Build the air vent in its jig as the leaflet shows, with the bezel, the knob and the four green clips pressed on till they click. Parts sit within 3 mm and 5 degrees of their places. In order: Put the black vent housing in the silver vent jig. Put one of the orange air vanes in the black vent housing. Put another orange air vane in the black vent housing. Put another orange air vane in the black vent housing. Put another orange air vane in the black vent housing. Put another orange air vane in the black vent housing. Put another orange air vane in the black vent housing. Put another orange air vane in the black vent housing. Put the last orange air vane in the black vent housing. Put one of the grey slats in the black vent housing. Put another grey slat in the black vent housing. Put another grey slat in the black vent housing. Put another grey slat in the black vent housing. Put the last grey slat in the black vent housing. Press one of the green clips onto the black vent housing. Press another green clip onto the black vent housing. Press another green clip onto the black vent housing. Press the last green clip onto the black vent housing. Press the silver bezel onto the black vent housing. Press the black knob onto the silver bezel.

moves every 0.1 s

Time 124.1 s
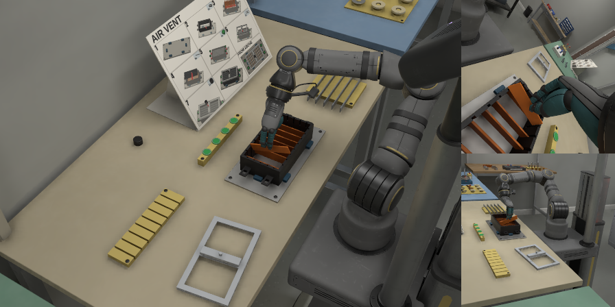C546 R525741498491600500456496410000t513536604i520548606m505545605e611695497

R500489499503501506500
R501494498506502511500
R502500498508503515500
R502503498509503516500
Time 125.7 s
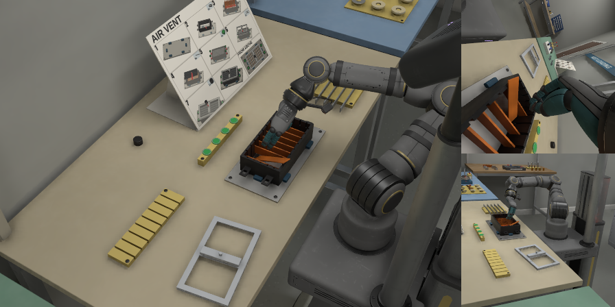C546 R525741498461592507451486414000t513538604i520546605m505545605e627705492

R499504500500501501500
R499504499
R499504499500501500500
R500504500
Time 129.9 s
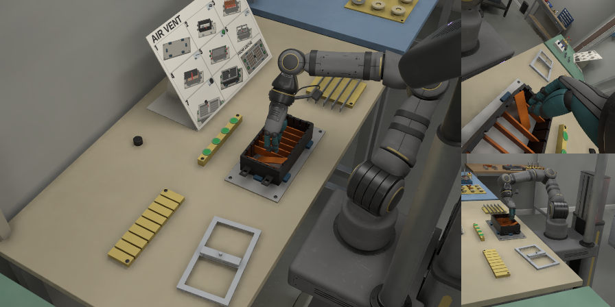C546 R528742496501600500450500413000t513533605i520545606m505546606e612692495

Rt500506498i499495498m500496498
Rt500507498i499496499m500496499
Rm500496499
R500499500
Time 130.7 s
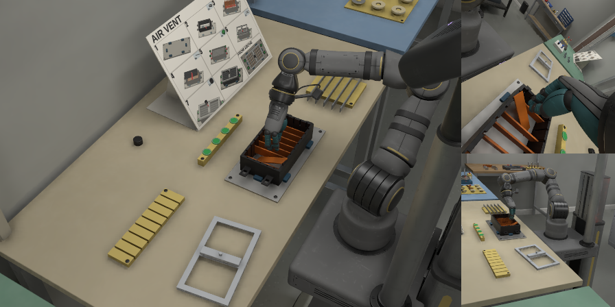C546 R528741495501600500450500414000t513536604i520542606m506543605e612692494

R499494500m499497499
R500494500
R500495501
Rm500498499
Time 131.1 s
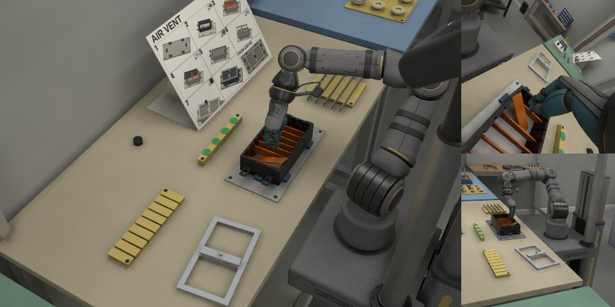C546 R529740496501600500450500414000t512536604i520542606m505542605e612692494

hold
R499499500
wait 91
R500500501498501498500t501505499
R499501501497502496500t501500500i501504501m500503500
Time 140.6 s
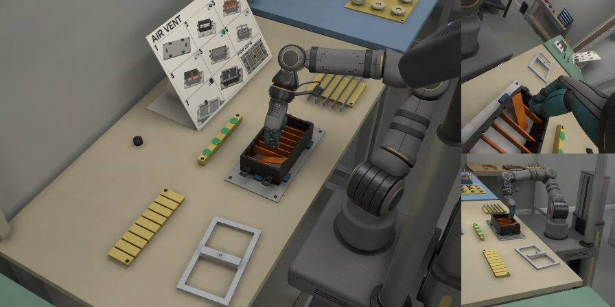C546 R528739495501600500450500414000t512536605i520542606m505542605e612692494

R498502501494504493500t500489501i501512501m500513501
R498503501493505491500t500482500i501517500m501517501
R497503501492506489500t500483500i500516499m500515500
R498503502492506489500i499510499
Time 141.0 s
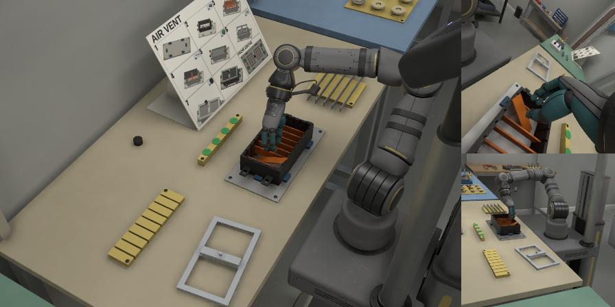C546 R528740496508599493446499416019t513524605i521555606m506556606e609691496

R497503502491506489500
R498503502491506489500
R497503502491506489500
R498504502491506489500
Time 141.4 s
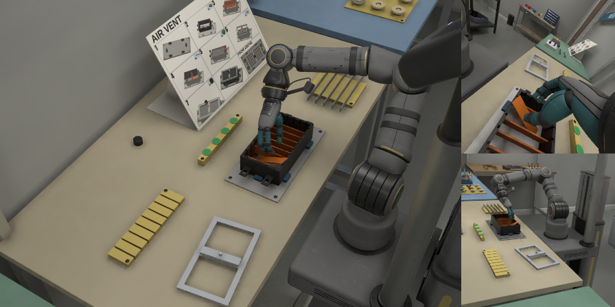C546 R528741496520596481440497420032t513517605i520562605m506561605e604691498

R498504502491506489500
R498504502491506489500
R497503502492506489500
R498504501492506489500
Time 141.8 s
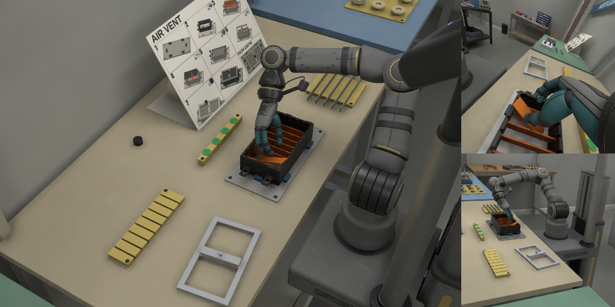C546 R528742496530591470434497425032t513517605i520562605m506561605e600692501

R500507500492506489500
R502511498493505491500
R503512496495503494500
R504512495
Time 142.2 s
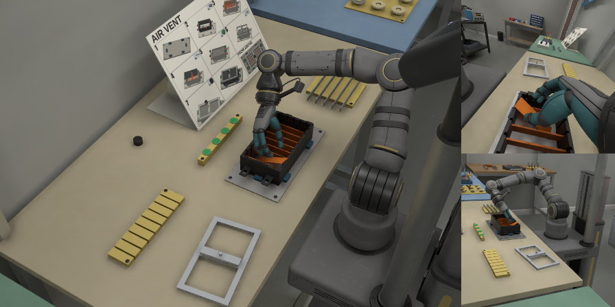C546 R528745495537584461430498429032t513517605i520562605m506561605e597693502

R503509496
hold
R501503499
hold
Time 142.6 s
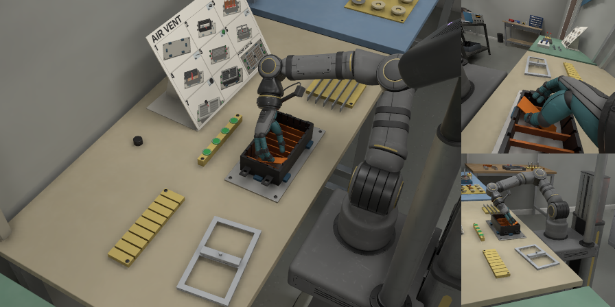C546 R529747494538584460430498429032t513517605i520562605m506561605e598694503

hold
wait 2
R501503499
R503506497
R504508496
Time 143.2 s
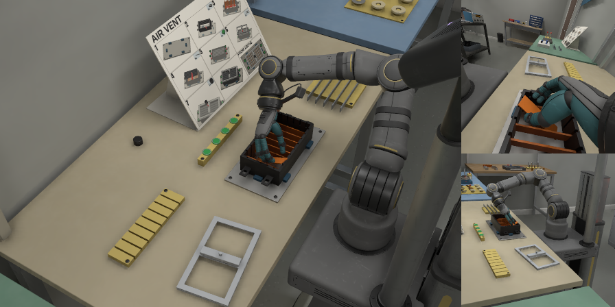C546 R530748494538584460430498429032t513517605i520562605m506561605e598694502

R503508496
R502506497m500501500
hold
hold
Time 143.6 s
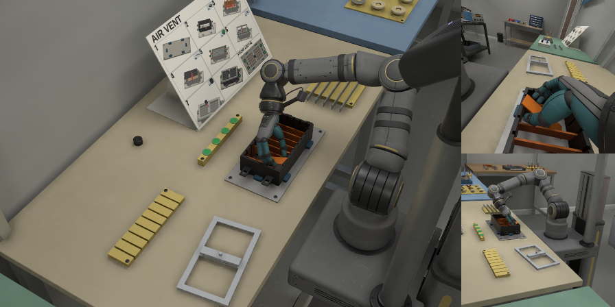C546 R531750493538584460430498429031t513517605i520562605m506560605e599694502

Rm500503501
R500501499501500499500m500504501
Rt500506500i500495500m500496501
Rm500496500
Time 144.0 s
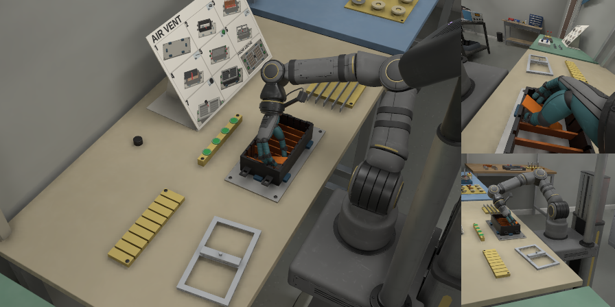C546 R531750493538584460429498429029t513518605i520561605m506559605e599694502

Rt500506500i500495500m500495500
Rt500501500i500495500m500499500
Ri500495500
Rt500506499i500499500m500497499
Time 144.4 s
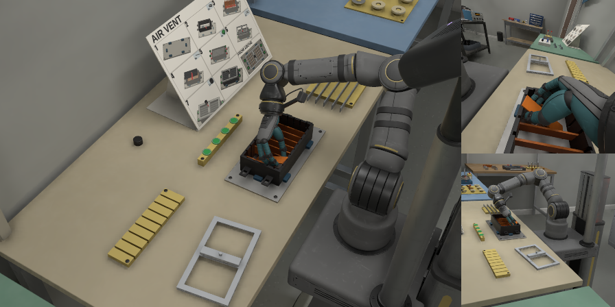C546 R531750493538584461430499429024t513520605i520555606m506557606e599694502

Rt500507498i500500499
Rt500508498i500499499m500496499
Ri500497499
hold
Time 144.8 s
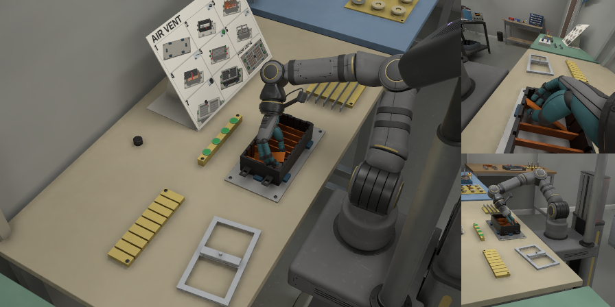C546 R531750493538584461430499429014t513527603i520554605m506553605e599694502

R500499499
R500498498t500498501m500499500
R502495495t500500501i500497500m500496500
R505493493t500501501
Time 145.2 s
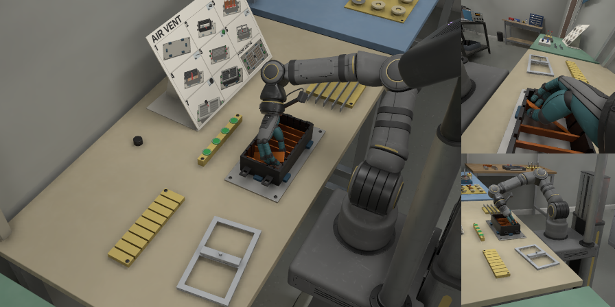C546 R531750492538584461429499429013t513526604i520553605m506552605e600693502

R506492492t500503500i500497500m500496500
R507492493t500504500i500497500m500496500
R505494495t501504500i500497500m500496500
R504496496t502503500i500496500m500495500
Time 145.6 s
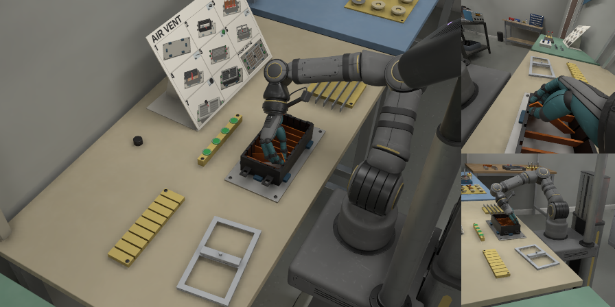C546 R533747490538584461429499429004t511531604i520549605m506547605e602691499

R502498498499500500500t502503500i500496500m500495500
R501499498t502498501i500496501m499500500
Ri500496500
Rt502501500i499499500m500498499
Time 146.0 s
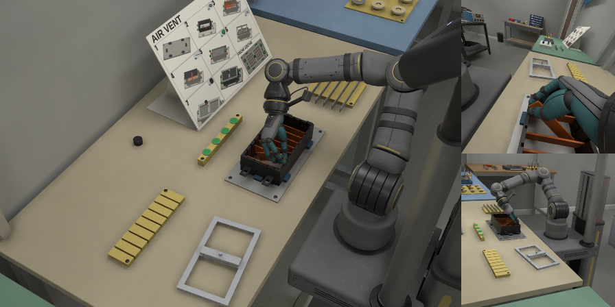C546 R533747489538584461429499429001t510531604i520544606m505546605e602691499

Rt503504499i499499499m500496499
Ri499501499
Rt502505499i500499499
hold
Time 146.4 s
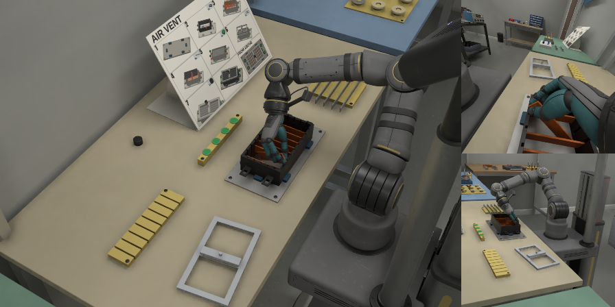C546 R533747489538584461429499429001t511531604i520545605m505544605e602691499

hold
Rt501502500i500499500m500499500
Rt500499500i499500500m500499500
Ri500501500m500501500
Rt500498500i500502500m500502500
